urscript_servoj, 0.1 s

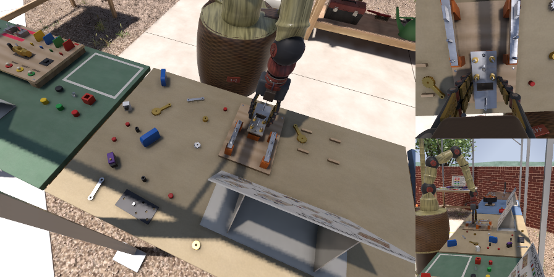R joints -13 11 43 108 -1 19 33, 444 98 910, 0 0 -100, -32 -95 0, 57. Torso joints 315. Base. Camera 950 -89 1501, -55 -1 -83, -7 100 4
servoj([-0.2323, 0.1876, 0.7426, 1.8808, -0.0091, 0.3235, 0.5702])
rq_move(144)
set_torso([0.315])
set_base([0.000, 0.000, 0.0000])

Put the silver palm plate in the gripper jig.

servoj([-0.2311, 0.1928, 0.7449, 1.8770, -0.0084, 0.3189, 0.5687])
rq_move(167)
